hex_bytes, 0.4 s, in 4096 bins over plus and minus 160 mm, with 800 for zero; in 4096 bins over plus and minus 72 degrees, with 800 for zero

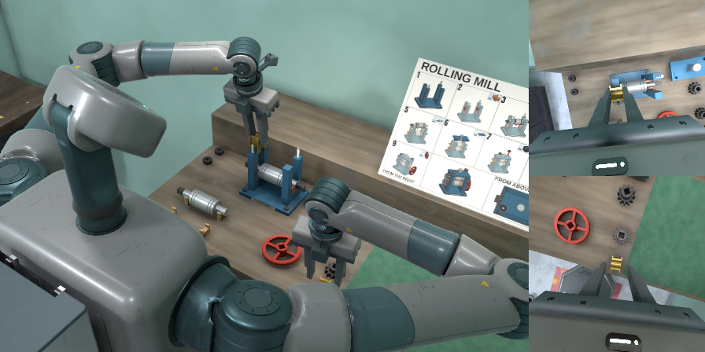R 141 929 786, 7 98 16, 91 0 -41, 51. L -6 839 1170, 12 98 18, 84 0 -55, 27. Base. Camera 1008, 1 64 77, 100 -1 0

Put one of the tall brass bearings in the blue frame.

8008008008008008009AF7947F49E2800800800DFB800800800
